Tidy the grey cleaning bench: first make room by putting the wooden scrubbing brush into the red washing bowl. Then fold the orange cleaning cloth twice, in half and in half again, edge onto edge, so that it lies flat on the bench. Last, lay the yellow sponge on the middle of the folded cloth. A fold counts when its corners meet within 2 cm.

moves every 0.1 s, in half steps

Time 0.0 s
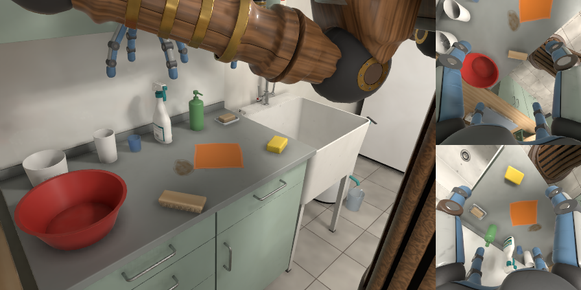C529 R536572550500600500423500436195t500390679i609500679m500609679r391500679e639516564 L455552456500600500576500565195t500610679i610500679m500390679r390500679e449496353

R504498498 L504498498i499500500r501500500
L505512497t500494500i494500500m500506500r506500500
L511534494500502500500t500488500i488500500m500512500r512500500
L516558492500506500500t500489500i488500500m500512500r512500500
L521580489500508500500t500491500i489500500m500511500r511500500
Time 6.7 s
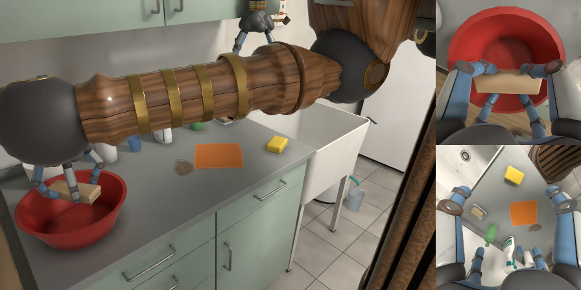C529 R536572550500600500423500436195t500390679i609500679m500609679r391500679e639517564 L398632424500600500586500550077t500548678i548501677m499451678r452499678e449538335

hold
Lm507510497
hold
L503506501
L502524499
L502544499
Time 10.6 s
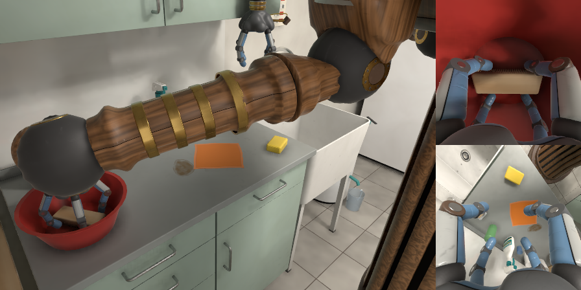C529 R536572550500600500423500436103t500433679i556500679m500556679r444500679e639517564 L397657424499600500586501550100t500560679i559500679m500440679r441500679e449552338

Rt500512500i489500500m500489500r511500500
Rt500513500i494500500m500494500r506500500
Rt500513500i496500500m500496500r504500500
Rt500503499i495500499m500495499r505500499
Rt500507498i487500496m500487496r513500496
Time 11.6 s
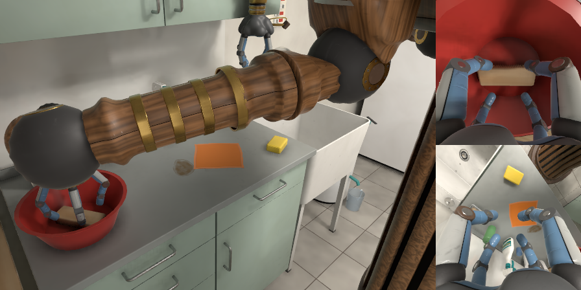C529 R536577549501600500424500435068t500456679i543500678m500543678r457500678e638519564 L397646423499600500586501550100t500560679i559500679m500440679r441500679e449546336

R501544484501498502500 L510398506e495446498
R501550484501496502500 L519406519e493452508
R499552485 L534422543501496497500e490464523
R498554483500498500500 L550448564501492497500e484476542
R498554483500498500500 L558478576499492498500e483492550
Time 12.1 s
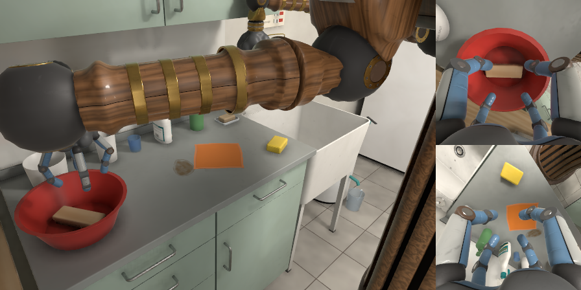C529 R535591544500600500426501433070t500455679i545500679m500545679r455500679e637527564 L404624432500600500585500553100t500560679i559500679m500440679r441500679e447534338

R500554482498498501500 L563496580500492500500e482504559
R500552482500498500500 L565502581500492500500e484510563
R500552482501496502500 L567506580500494500500e484512565
R499552480 L564506579500494500500e485510574
R501554481500498500500 L567506580500492500500e487516575
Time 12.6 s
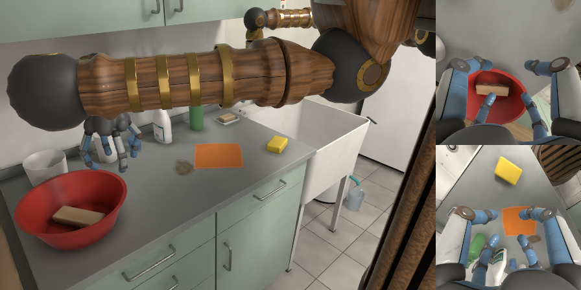C529 R533607539500600500427500431070t500455679i545500679m500545679r455500679e635536564 L422626455500600500581500559100t500560679i559500679m500440679r441500679e443535354

R500550482500498500500 L565504581500492500500e490512575
R500554482 L564510579502492499500e493514576
R498554483501496502500 L563506580502492499500e495514577
R498552483 L565506581500494500500e498514582
R500552482500498500500 L565510581500494500500e502516585
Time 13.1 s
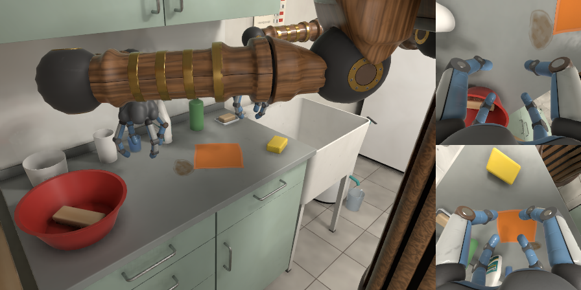C529 R532622534500600500429500429070t500455679i545500679m500545679r455500679e632544563 L439628478500600500576500565100t500560679i559500679m500440679r441500679e441538375

R500552482500498500500 L563512577501492502500e505516583
R498552483 L559520573501492502500e510524583
R501550484501498502500 L556526568502494499500e513526579
R501546484 L553530562e515526576
R499544485498498501500 L549534558503498501500e518530572
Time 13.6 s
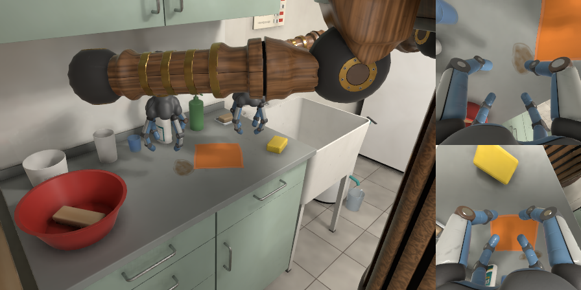C529 R531637530500600500430500428070t500455679i545500679m500545679r455500679e630552562 L455634499500600499572500570100t500560679i559500679m500440679r441500679e444543397

R498542488 L546538557501498502500e521532570
R501544488501498502500 L544542554501496502500e524536567
R500544487 L544544554503496501500e526532566
R499540489 L544544554e528530566
R499536489 L543542552502498499500e531532563
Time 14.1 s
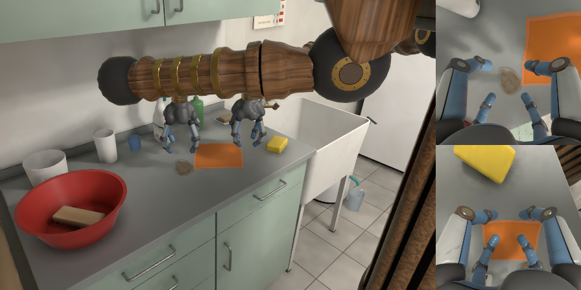C529 R531649527500600500431500427070t500455679i545500679m500545679r455500679e628559560 L467647515500600499569500572100t500560679i559500679m500440679r441500679e450551415

R500528491500498500500 L540538547
R501520493 L532530535501498502500
R502512495 L521520523
R502504495 L509506509
hold
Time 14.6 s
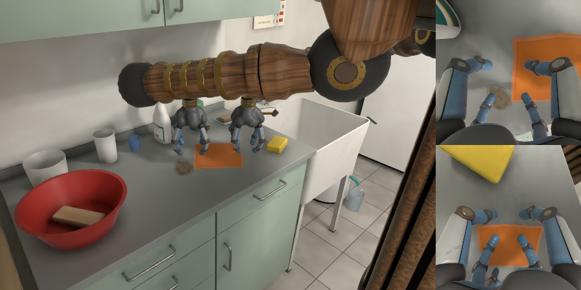C529 R530655526500600500432500427070t500455679i545500679m500545679r455500679e627562559 L474654524500600499568501573100t500560679i559500679m500440679r441500679e456556424

R501498497
L501498497
hold
hold
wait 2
R500504496 L500506496t500496500i496500500m500504500r504500500
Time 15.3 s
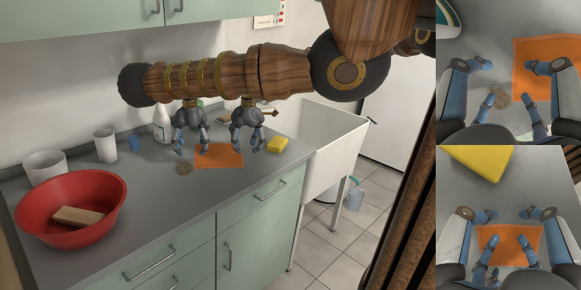C529 R530655526500600500432500427070t500455679i545500679m500545679r455500679e627562559 L474654524500600500568500573100t500560679i559500679m500440679r441500679e456556424

R500512496 L499514494t500490500i490500500m500510500r510500500
R498516496 L500516496t500489500i488500500m500512500r511500500
R498514496 L501514497t500489500i489500500m500512500r511500500
R500512496 L501512497t500495499i492500498m500508498r508500498
R501512497 L499512498t500499500i499500500m500501500r501500500
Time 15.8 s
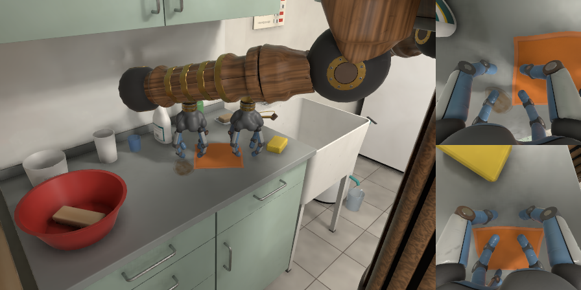C529 R530659525500600500432500427070t500455679i545500679m500545679r455500679e626565558 L473659523500600499568500573072t500546678i546500678m500454678r454500678e456559424

R501512497 L501510497t500498500i497500500m500503500r502500500e505502509
R502510499 L502508499t500490497i487500496m500513496r513500496
R502506499 L502504499t500499501i499500501m500500501r500500501
Lt500498499i496500499m500504499r504500499
L501498497t500505502i507500503m500494503r494500503
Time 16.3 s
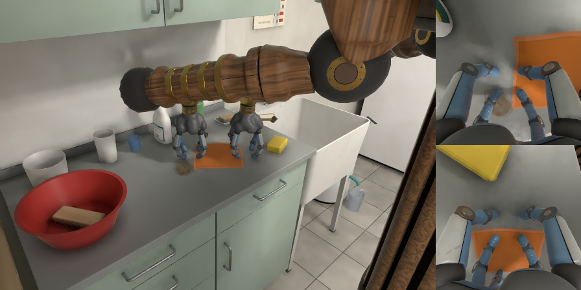C529 R530661525500600500432500427070t500455679i545500679m500545679r456500679e626566558 L473661523500600500568500573064t500542678i540500678m500459678r459500677e456559424

Lt500502501
hold
Li502500500r497500501
hold
L501500497t500501500r497500501
Lr496500501
Rr499499501
Lr496499501
Lr496499501
Lr496499501
R502504499r498500500 L501502497
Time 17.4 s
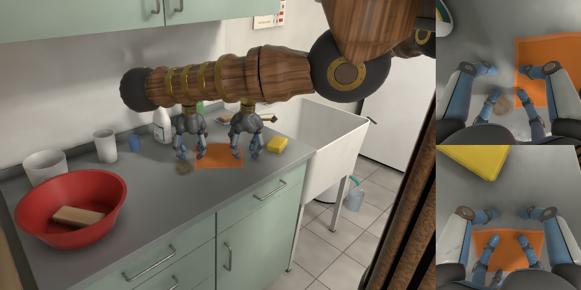C529 R530661525500600500432500427070t500455679i545500679m500545679r456500679e626566558 L473661523500600500568500573069t500544679i545500679m500456679r456501678e456559424

Rm499501500 Lr495499501
hold
Lm500499499
Rr498499501 Lr495498501
hold
R501504497t500505500i495500500m500496500r504500501 L504502498t500496500i495500500m500504500r503499501
R499504498
R497504499t500506500m500496500r505500500 L506502499t500496500r504500500
R498504496t500505500i495500500m500496500r505500500 L506502499t500495500i495500500m500504500r505500500
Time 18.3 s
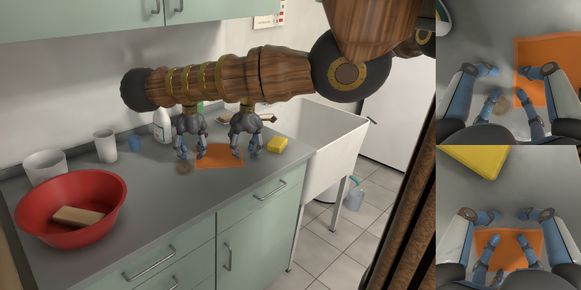C529 R529661525500600500432500427061t500460679i540500679m500541679r459500679e625566557 L474661523500600499568500573062t500541679i540500679m500459678r458499679e456560424

R498504496t500505500i495500500m500496500r505500500 Li495500500m500504500
R496504497t500505500i495500500m500496500r505500500 L506502499t500496500m500504500r504501500
R495504496t500505500i495500500m500496500r505500500 L506502499t500495500i495500500m500504500r504501500
Rt500505500i495500500m500496500r504501500 L506502499i495500500m500504500
R496504497t500505500i495500500m500496500r504501500 L506500499t500496500i495500500m500504500r503501501
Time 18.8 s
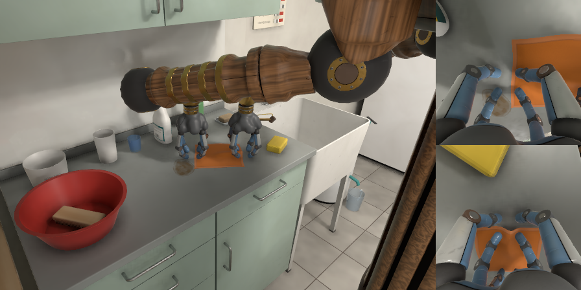C529 R528661525500600500432500427048t500468679i534500679m500536678r466500678e624566557 L475661523500600500568500573049t500534679i534500679m500465679r465499678e457560425

R496504497t500505500i495500500m500496500r504500500 L508500498t500495500i495500500m500504500r503501501
R496504497t500505500i495500500m499496500r504500500 L506502499i495500500m500504500r503501501
R496504497t500505500i495500500m499496501r504500501 L506502499t500495500i495500500m500504500r504501500
R496504497t500505500i495500500m499496501r504501501 Lt500495500i495500500m500504500
R496504497t500505500i495500500m500496500r504501500 L506502499t500495500i495500500m500504500r504501501
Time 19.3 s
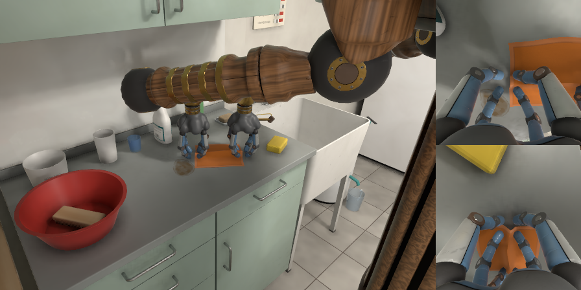C529 R527661525500600500432500427034t500475679i526500679m501529679r472499679e623567557 L476661523500600500568500573037t500527679i527500679m500470679r470499678e457560425

R496504497t500505500i495500500m499495500r505501500 L506502499t500495500i495500500m500504500
R495504498t500505500i495500500m499495500r504501500 L506504499t500495500i495500500m500505500r503501501
R495504498t500505500i495500500r504500500 L506504499t500495500i495500500m500505500r504501500
R496504497t500505500i495500500m500496500r504500500 L506502499t500495500i495500500m500505500r504501501
R496504497t500505500i495500500m500496500r504500500 L506502499t500495500i495500500m500505500r504501501
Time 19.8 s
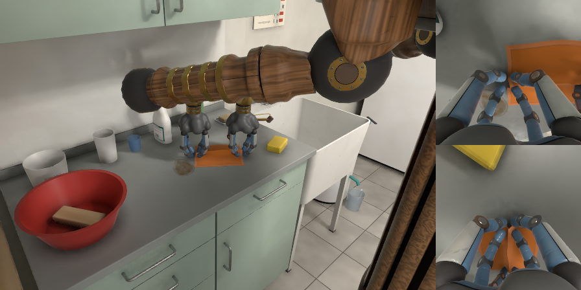C529 R525661525500600500432500427020t500483679i519500679m500523679r478500678e622567557 L478661523500600500568500573023t500520679i520500679m500477679r476499678e457560425

R494504497t500505500i495500500m500496500r504500500 L506504499t500495500i495500500m500505500r504501501
Rt500505500i495500500m500496500r504500500 Lt500494500i494500500m500505500r505501500
Rt500505500i495500500m500496500r504500500 Lt500494500i494500500m500505500r502501501
Rt500505500i495500500m500495500r504500500 Lt500494500i494500500m500505500r498501501
Rt500506500i494501500m500495500r505500500 Lt500494499i494500499m500506499r497501500
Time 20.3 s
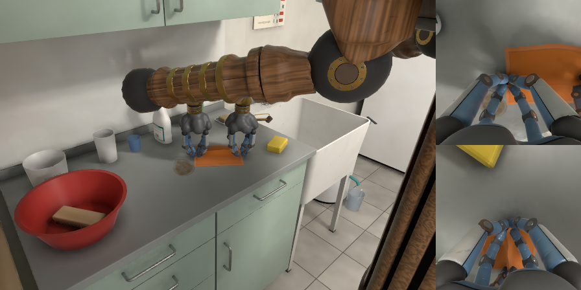C529 R525661525500600500432500427009t500490680i514499680m500518679r484500679e621567556 L478661523500600500568500573009t500512680i512500680m500483679r482499679e457560425

Rt500506499i493501499m500494499r505500500 Lt500493499i493500499m500506499
R500502500t500508500i492500500m500493499r505500500 L503500496500498500500t500493499i492500501m500506499
R500486500i491500500m500493499r507500499 L500484496t500492500i492501500m501506499
R502466499i497499497m500492498r508500498 L498466496500500500500i492501498m501507499
R503452501i497499496m500493498r509500499 L498450501m501507499
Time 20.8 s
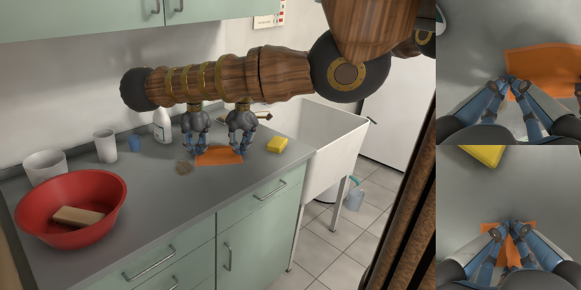C529 R525657525500600500432500427003t500492683i511501683m500515681r487499681e622565557 L478657523500600500568500573002t500509683i510498684m499487681r479500679e456559424

R505444502m500496498r510501500 L500444504m501509500e497470506
R503442510r512501498 L501444511i491502496m501510499e501470515
R503442519t500510495i488498494m499489494r512501492 L500440521t500490496i489502495m502511496r503500499e505470522
R502442526t500515492i481498490m499481490r519500486 L500442525t500485492i480502490m503515489r510500495e509472529
R501446527t500520489i475498485m499474485r526500481 L501446527t500479489i472502485m503521484r517500491
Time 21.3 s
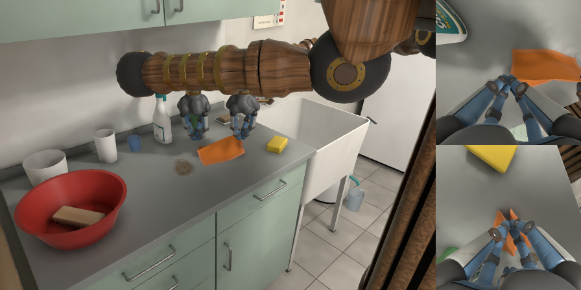C529 R525641529500600500432500427002t500493682i511502681m501515681r487500683e624557560 L477641527500600500568500573000t500508683i510497684m496492682r481500678e455550427

R499454523t500521489m499474485r527500482e501470506 L501454524t500484491i478503485m504518487r512500494
R500464518i476498485 L499464516t500487489i478504484m504519487r510500494
R499480507 L502480508t500488490i479504485m504519488r509500495
R500494500 L503494501t500489491i479504486
Lt500495496i490503494m503507496r499499501
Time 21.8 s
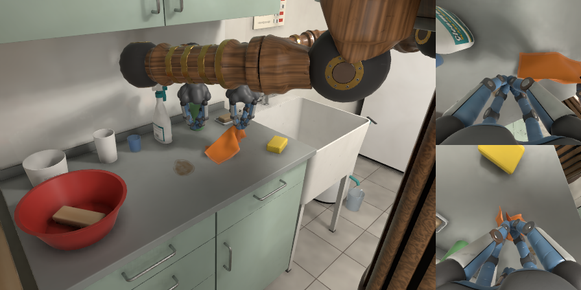C529 R525634533500600500432500427000t500494682i510503680m502514681r488501682e625552561 L478634532500600500568500573000t500507680i510497682m497493679r486502675e457546430

Lt500496497i492503495m502505497r497499502
hold
hold
hold
Lt500495497m502505497
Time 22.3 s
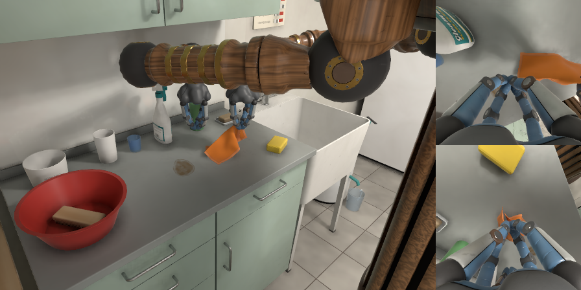C529 R525634534500600500432500427000t500494682i510503680m502514681r488501682e625552561 L477634532500600500568500573000t500509680i511498681m496493679r482502677e457546430

hold
Li492502495
hold
Lr501498499
Lt500496497
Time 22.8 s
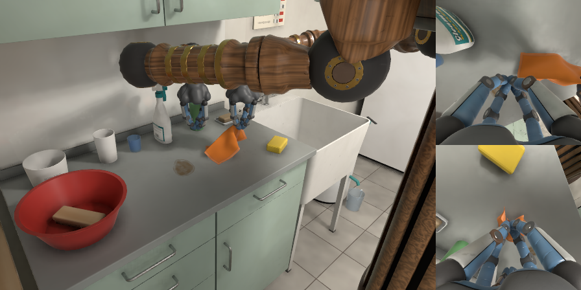C529 R525634534500600500432500427000t500494682i511503680m502514681r488501682e625552561 L477634532500600500568500573000t500509680i511498681m496493679r482502677e457546430

Lm501505497
hold
hold
hold
Li493502496
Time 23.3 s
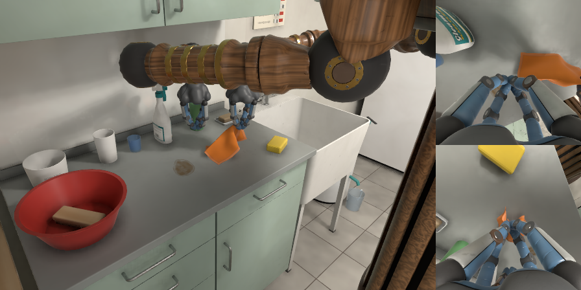C529 R525634534500600500432500427000t500494682i511503680m502514681r488501682e625552561 L477634532500600500568500573000t500509679i511498681m496493679r482502677e457546430

hold
Li493501496
hold
Lm501504497
hold
hold
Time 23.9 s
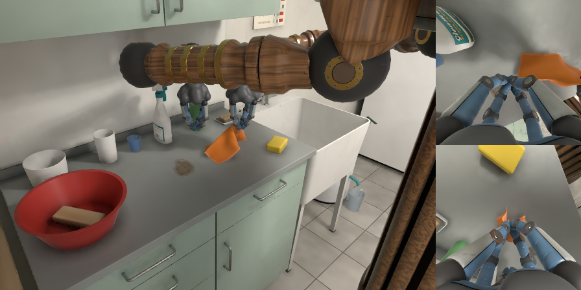C529 R525634534500600500432500427000t500494682i511503680m502514681r488501682e625552561 L477634532500600500568500573000t500509679i511497680m496492678r482501677e457546430

Lt500496498r502499500
hold
Lt500500499i498501499m501500501r499499502
Lm501500500r503499501
Lm501500500
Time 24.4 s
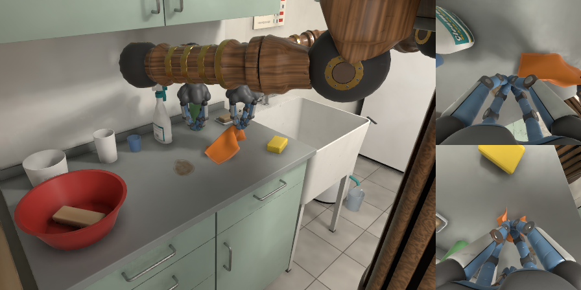C529 R525634534500600500432500427000t500494682i511503680m502514681r488501682e625552561 L477634532500600500568500573000t500510679i512497681m496492679r481501679e457546430

Lr505499500
Lr506499500
Lr507499499
Lt500503500i499501499r508499499
Lr509499498
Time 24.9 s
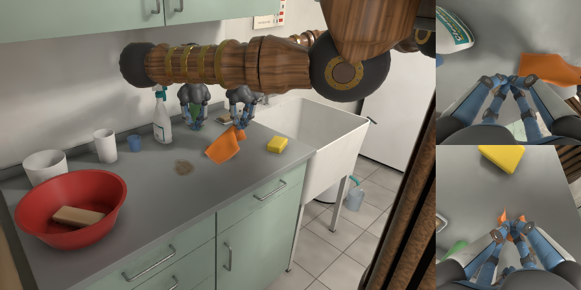C529 R525634534500600500432500427000t500494682i511503680m502514681r488501682e625552561 L477634532500600500568500573001t500511679i512498681m497491679r485501681e457546430

Lr510499498
Lt500498498i493500495m499505496r509499494
Lt500492495i486500491m499512492r516499490
Lt500493495i487499492m499511492r514499490
Lt500499499i496499498m500503498r506499496
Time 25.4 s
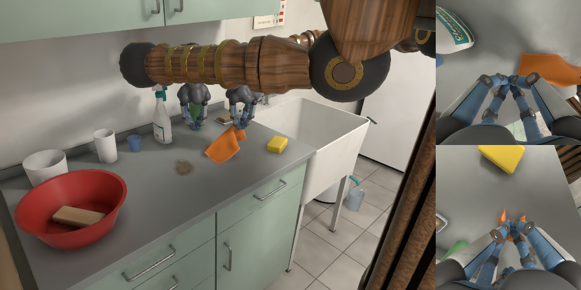C529 R525634534500600500432500427000t500494682i511503680m502514681r488501682e625552561 L477634532500600500568500573000t500511677i511499679m498491678r488502680e457546430

Lm500502498
Li496500498
Lr506499496
hold
Lm500503498
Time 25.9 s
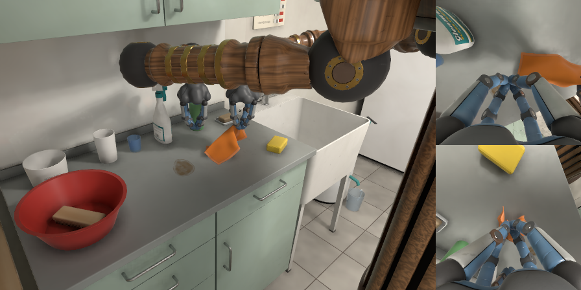C529 R525634534500600500432500427000t500494682i511503680m502514681r488501682e625552561 L477634532500600500568500573002t500512677i511499679m498490678r487502680e457546430

hold
Li496500498
Lr506500497
Lm501503499
hold
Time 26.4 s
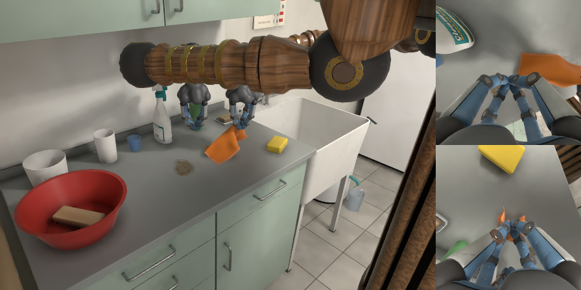C529 R525634534500600500432500427000t500494682i511503680m502514681r488501682e625552561 L477634532500600500568500573002t500512677i511499679m498490678r487502680e457546430

hold
hold
hold
hold
hold
